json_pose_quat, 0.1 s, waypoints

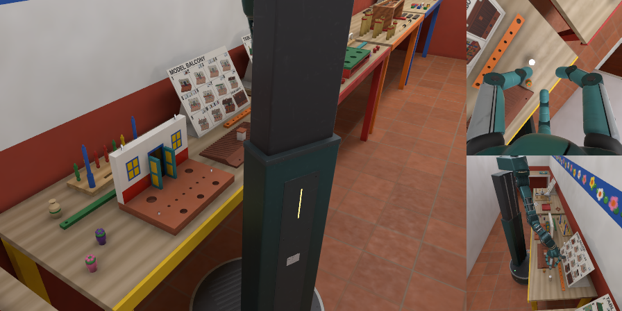R 519 -372 217, 5 -34 -94, -79 -59 17, 46, tips 0 -32 153, 27 16 152, -27 16 153. Base. Camera -789 553 774, 74 -42 -53, -49 -87 0
{"arm": {"position": [0.519, -0.372, 0.217], "rotation": [0.143, 0.888, -0.427, 0.095], "gripper": 0.046, "thumb": [0.000, -0.032, 0.153], "index": [0.027, 0.016, 0.152], "middle": [-0.027, 0.016, 0.153]}, "base": [0.000, 0.000, 0.000]}

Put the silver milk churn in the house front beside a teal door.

{"arm": {"position": [0.518, -0.371, 0.197], "index": [0.027, 0.015, 0.152]}, "base": [0.000, 0.000, -0.001]}
